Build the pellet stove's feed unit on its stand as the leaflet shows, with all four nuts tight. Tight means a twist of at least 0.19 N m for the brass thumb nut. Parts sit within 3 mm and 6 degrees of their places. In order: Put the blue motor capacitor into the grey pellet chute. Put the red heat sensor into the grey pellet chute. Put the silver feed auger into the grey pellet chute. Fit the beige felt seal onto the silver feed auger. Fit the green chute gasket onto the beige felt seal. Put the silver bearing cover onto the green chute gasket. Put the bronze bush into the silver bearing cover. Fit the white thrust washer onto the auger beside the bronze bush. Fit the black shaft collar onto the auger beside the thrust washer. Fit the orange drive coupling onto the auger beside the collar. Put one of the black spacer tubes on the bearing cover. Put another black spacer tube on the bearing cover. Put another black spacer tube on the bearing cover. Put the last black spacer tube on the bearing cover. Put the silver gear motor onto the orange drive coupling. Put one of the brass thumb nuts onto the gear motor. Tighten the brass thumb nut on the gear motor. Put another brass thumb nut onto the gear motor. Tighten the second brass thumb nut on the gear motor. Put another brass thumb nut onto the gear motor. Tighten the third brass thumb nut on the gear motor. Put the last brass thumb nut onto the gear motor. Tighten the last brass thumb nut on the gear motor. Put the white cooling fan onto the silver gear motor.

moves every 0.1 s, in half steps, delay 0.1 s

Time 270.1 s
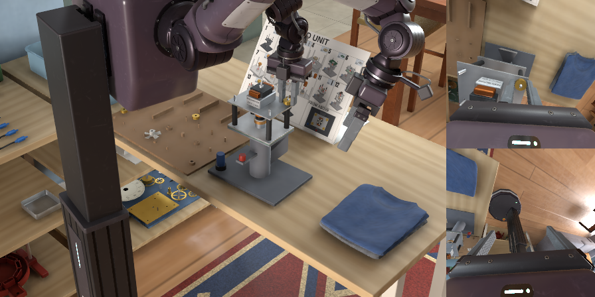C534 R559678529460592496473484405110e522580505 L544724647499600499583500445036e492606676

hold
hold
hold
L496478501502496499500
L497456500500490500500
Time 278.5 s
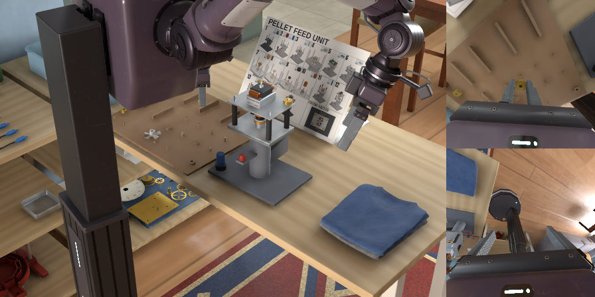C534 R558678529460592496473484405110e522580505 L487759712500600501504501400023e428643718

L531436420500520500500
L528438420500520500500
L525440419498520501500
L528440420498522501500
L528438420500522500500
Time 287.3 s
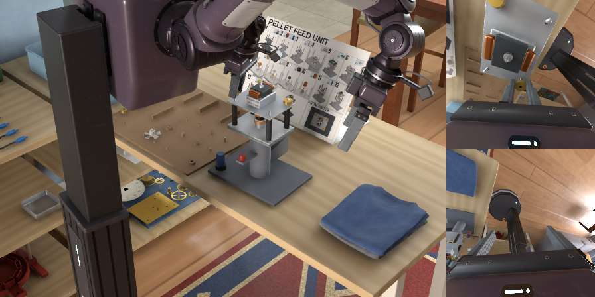C534 R559678529460592496473484405110e522580505 L509720653483598510453500412023e481612695

L497508502
L497508502
L497508502
L497506502
hold
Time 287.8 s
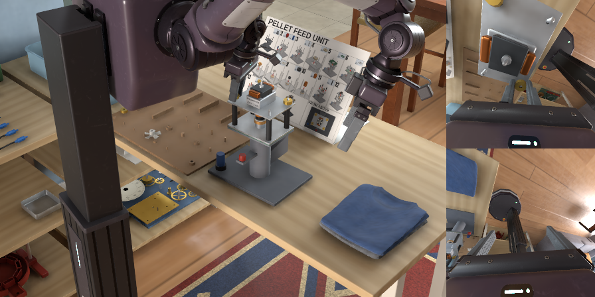C534 R559678529460592496473484405110e522580505 L509723653483598509453500412023e481614694

hold
hold
L495500504495526504500
L495500504491556504500e504486489
L495500504488578507500
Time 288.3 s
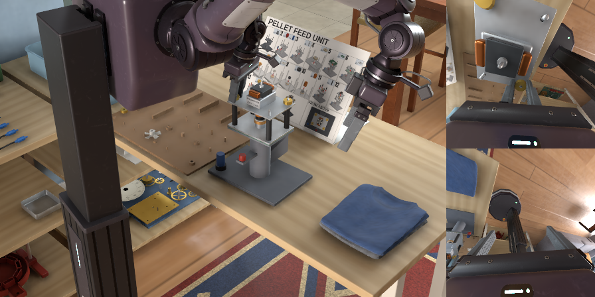C534 R559678529460592496473484405110e522580505 L509723653483598509437496423023e481612694

L495500504486592508500
L495500504484600509500e507476480
L496500505483602510500
L496500505484602512500
L496502505484600512500e511478474
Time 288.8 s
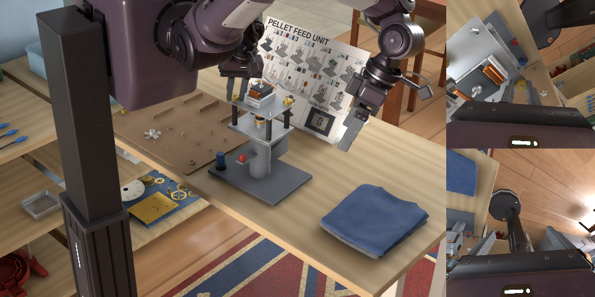C534 R558678529460592496473484405110e522580505 L509724652484598509401484504024e482607690

L498502504484600512500e509492486
L499500506484602509500
L499500506484602509500e503502498
L499500506484600509500
L499500506483600507500e502498496
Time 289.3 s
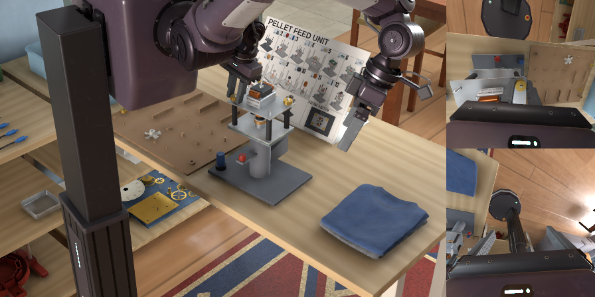C534 R559678529460592496473484405110e522580506 L508724652484598509448484584024e483604688

L498500504483602507500e501506502
L498500504484602509500
L498500504484602509500e503504498
L498500504483602507500
L498498504483600507500e501504502
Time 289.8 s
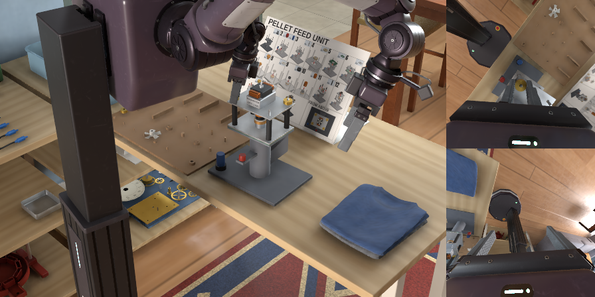C534 R559678529460592496473484405110e522580505 L508724652484598508540499592023e483604688

L500500503483600507500
L500500503483600510500e503502498
L500500503483602510500e502504499
L500500503483598510515e502502499
L500500503483586510508
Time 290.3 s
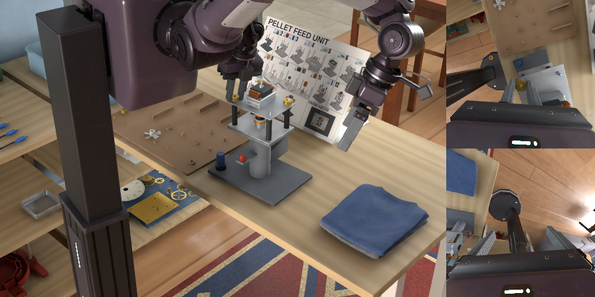C534 R558678529460592496473484405110e522580506 L508724653484598509597513522024e483604688

L498500501487564510500e503506500
L500502500497514502500e501524514
L503502498506462495500
L502504499512426493500
L499502498514406492500
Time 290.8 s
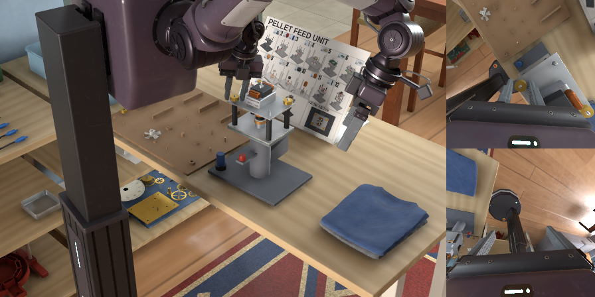C534 R559678529460592496473484405110e523580505 L508724653484598508596514526031e483608691

L497502502516400491500
L495502504517398490500
L495500504518398491500
L496498501517400493500e503512500
L497498500517400490500
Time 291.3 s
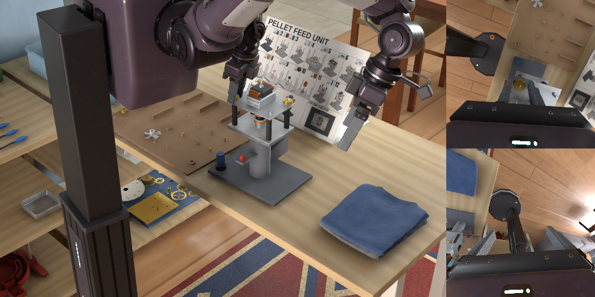C534 R558678529460592496473484405110e522580505 L508724653483598508534498594032e481614695

L498498497517400490500
L496500498517398490500e497518510
L497500502517398493500
L501502504517400490500e501510502
L501502504517400490500e506494491
